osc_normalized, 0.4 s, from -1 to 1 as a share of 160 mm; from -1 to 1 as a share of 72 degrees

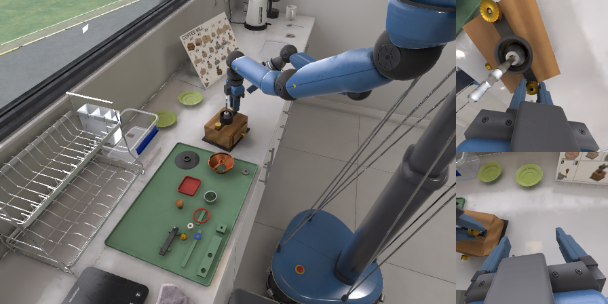R 621 -206 1002, 61 24 -75, 36 -93 0, 94. L 618 -45 972, 1 0 -100, 81 -58 1, 25. Base. Camera 91 845 1737, 37 -59 -71, -84 -54 1

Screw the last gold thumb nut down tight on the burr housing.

[0.000, 0.000, 0.000, 0.000, 0.000, 0.000, -1.00, -0.003, -0.001, -0.036, 0.000, 0.000, 0.000, 1.00, 0.000, 0.000, 0.000]
